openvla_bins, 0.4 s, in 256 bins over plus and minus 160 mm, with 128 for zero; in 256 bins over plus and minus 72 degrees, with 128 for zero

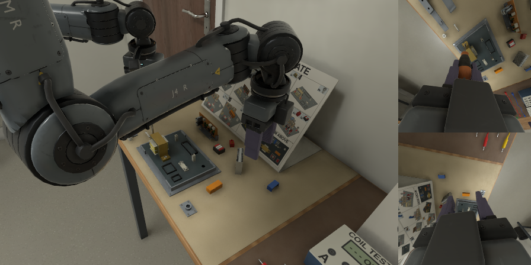R 125 24 600, 0 78 63, -61 50 -62, 52. L -143 -102 807, -1 78 62, 97 16 -19, 28. Base. Camera 630, 0 -78 -63

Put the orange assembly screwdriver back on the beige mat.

128 128 128 128 128 128 140 129 128 128 128 130 130 0 128 128 128
